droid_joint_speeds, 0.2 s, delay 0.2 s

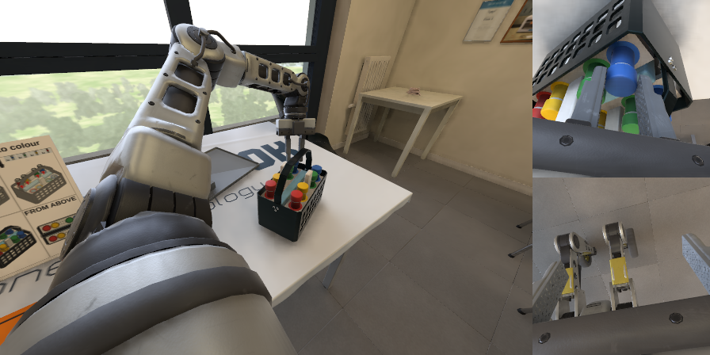R joints 107 49 -70 112 -65 115 -109, 351 -198 1047, 0 0 -100, 0 -100 0, 110. L joints -42 125 19 71 -41 84 56, 430 452 908, -14 -27 -95, 90 -43 -1, 29. Torso joints 304. Base. Head 58 36. Camera 86 74 1193, 43 69 -59, 85 -53 0

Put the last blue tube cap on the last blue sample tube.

[0.00, 0.00, 0.00, 0.00, 0.00, 0.00, 0.00, 0.00, -0.01, 0.00, 0.00, 0.00, 0.00, -0.02, 0.00, 1.00, 0.000, 0.000, 0.000, 0.00, 0.00, 0.00]
